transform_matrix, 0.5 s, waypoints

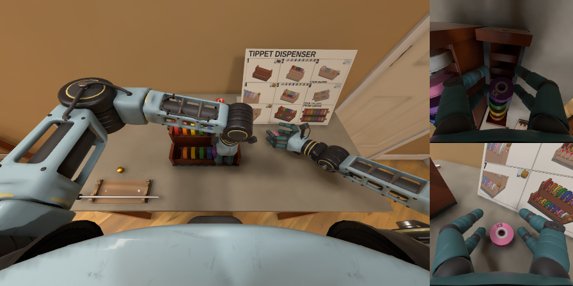R 490 -263 37, 76 53 -37, 57 -82 -2, 58, tips 19 -37 131, 19 37 131, -19 37 131, -19 -37 132. L 376 -24 67, 17 15 -97, -98 -7 -18, 39, tips 19 28 131, 19 -28 131, -19 -28 131, -19 29 131. Base. Head 0 58. Camera 122 -2 539, 53 0 -85, 0 -100 0
right matrix: 0.315 0.565 0.762 0.490 0.199 -0.825 0.529 -0.263 0.928 -0.015 -0.372 0.037; gripper: 0.058; thumb: 0.019 -0.037 0.131; index: 0.019 0.037 0.131; middle: -0.019 0.037 0.131; ring: -0.019 -0.037 0.132
left matrix: 0.092 -0.981 0.172 0.376 -0.987 -0.067 0.148 -0.024 -0.134 -0.184 -0.974 0.067; gripper: 0.039; thumb: 0.019 0.028 0.131; index: 0.019 -0.028 0.131; middle: -0.019 -0.028 0.131; ring: -0.019 0.029 0.131
base: 0.000 0.000 0.000
head: 0.001 1.014

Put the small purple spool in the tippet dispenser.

right matrix: 0.314 0.565 0.763 0.490 0.199 -0.825 0.529 -0.263 0.928 -0.014 -0.372 0.037; middle: -0.019 0.037 0.132
left matrix: 0.092 -0.981 0.172 0.376 -0.987 -0.067 0.148 -0.024 -0.134 -0.183 -0.974 0.062; gripper: 0.040; middle: -0.019 -0.021 0.130; ring: -0.019 0.021 0.130
